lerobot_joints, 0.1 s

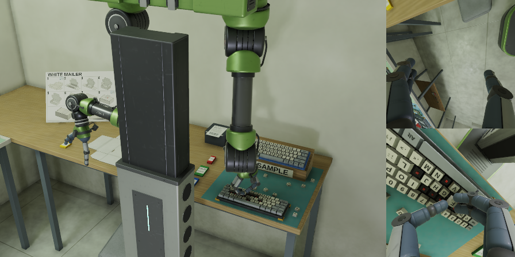R joints -25 -25 95 -39 -62 -94, 285 -182 838, -5 5 -100, -71 70 7, 9, tips 0 -13 129, 12 13 130, -12 13 131. L joints 91 -14 112 -13 -115 -18, 46 524 976, -4 36 -93, -27 -90 -33, 126, tips 0 75 145, 12 -74 147, -12 -74 147. Torso joints 833. Base. Camera -1126 -686 1933, 78 42 -47, 47 -88 0
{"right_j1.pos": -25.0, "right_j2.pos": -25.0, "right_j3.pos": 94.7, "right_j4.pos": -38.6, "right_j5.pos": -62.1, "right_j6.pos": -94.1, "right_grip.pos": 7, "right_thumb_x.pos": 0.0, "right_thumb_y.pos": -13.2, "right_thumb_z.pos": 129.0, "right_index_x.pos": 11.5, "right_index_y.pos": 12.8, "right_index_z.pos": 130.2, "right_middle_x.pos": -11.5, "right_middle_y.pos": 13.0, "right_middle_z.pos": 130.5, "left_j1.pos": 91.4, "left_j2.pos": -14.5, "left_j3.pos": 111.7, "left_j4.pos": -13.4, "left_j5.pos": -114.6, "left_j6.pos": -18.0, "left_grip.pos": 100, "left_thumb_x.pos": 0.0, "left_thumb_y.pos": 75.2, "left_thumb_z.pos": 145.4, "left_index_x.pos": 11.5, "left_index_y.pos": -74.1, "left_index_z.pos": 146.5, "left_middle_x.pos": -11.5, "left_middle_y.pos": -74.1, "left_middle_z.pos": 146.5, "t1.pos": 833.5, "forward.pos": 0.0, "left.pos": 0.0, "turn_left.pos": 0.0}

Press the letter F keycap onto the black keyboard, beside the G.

{"right_j1.pos": -25.0, "right_j2.pos": -24.4, "right_j3.pos": 93.0, "right_j4.pos": -39.0, "right_j5.pos": -61.2, "right_j6.pos": -93.2, "right_grip.pos": 0, "right_thumb_x.pos": 0.0, "right_thumb_y.pos": -11.0, "right_thumb_z.pos": 128.3, "right_index_x.pos": 11.5, "right_index_y.pos": 10.1, "right_index_z.pos": 128.6, "right_middle_x.pos": -11.5, "right_middle_y.pos": 10.4, "right_middle_z.pos": 128.5, "left_j1.pos": 91.4, "left_j2.pos": -14.5, "left_j3.pos": 111.7, "left_j4.pos": -13.4, "left_j5.pos": -114.6, "left_j6.pos": -18.0, "left_grip.pos": 100, "left_thumb_x.pos": 0.0, "left_thumb_y.pos": 75.2, "left_thumb_z.pos": 145.4, "left_index_x.pos": 11.5, "left_index_y.pos": -74.1, "left_index_z.pos": 146.5, "left_middle_x.pos": -11.5, "left_middle_y.pos": -74.1, "left_middle_z.pos": 146.5, "t1.pos": 833.5, "forward.pos": 0.1, "left.pos": 0.0, "turn_left.pos": 0.0}
